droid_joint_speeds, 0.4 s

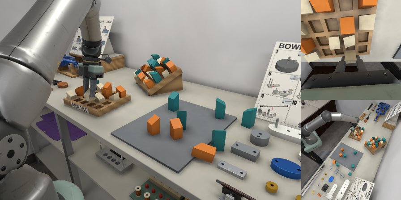R joints 37 53 26 73 -12 69 46, 602 -193 81, -13 21 -97, -86 -51 0, 31. Torso joints 545. Base. Camera -256 -128 406, 85 -34 -41, -38 -92 -4

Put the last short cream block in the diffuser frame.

[-0.02, 0.08, -0.03, 0.01, -0.01, -0.10, -0.01, 0.81, 0.000, 0.000, 0.000, 0.000]
